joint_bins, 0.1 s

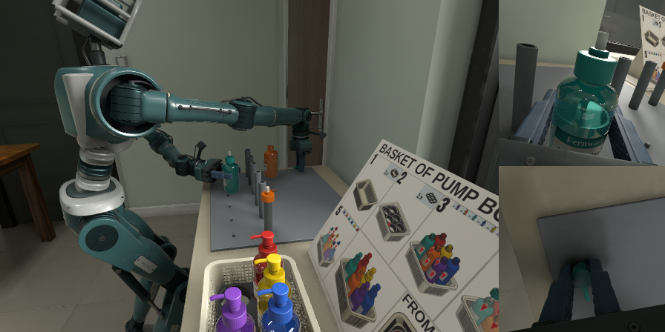R joints 78 13 -84 25 -98 81 35, 645 -237 842, 0 0 -100, -39 -92 0, 19. L joints 40 8 -95 100 -52 -37 -88, 339 -228 895, 52 -86 -1, -86 -52 0, 52. Torso joints 382. Base. Camera -114 -1010 1241, 52 78 -34, 82 -57 -4

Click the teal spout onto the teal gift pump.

132 133 128 137 128 133 132 0 128 128 128 128 128 128 128 98 128 128 128 128
